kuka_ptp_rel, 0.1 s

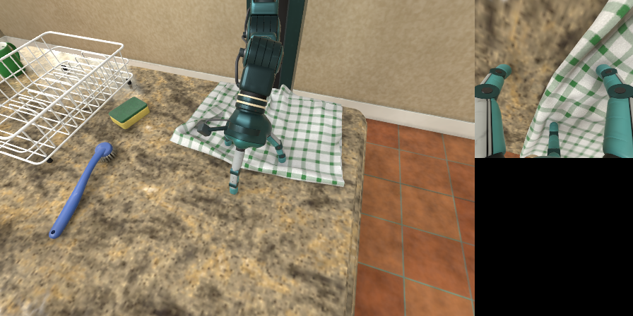R joints -15 42 73 -13 -76 -162, 643 130 16, 2 0 -100, -100 6 -2, 148, tips 0 -84 152, 72 42 153, -72 42 153. Torso joints 675. Camera 988 247 498, -57 -24 -79, -34 94 -4

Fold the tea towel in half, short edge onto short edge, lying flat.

PTP_REL {A1 0.28, A2 1.63, A3 -3.36, A4 0.21, A5 2.05, A6 -0.05}
GRIP(135.5)
